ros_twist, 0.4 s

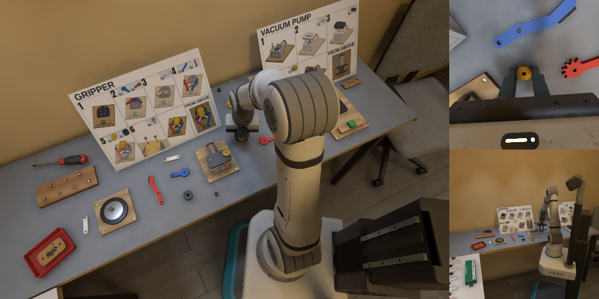R 231 -374 821, 0 0 -100, -99 -12 0, 24. Base. Camera 196 114 1651, 10 -46 -88, -99 -14 -3

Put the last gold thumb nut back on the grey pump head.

twist: {linear: {x: 0.000, y: 0.000, z: 0.045}, angular: {x: 0.00, y: 0.00, z: 0.00}}
gripper: {position: 0.015}
cmd_vel: {linear: {x: 0.000, y: 0.000}, angular: {z: 0.000}}
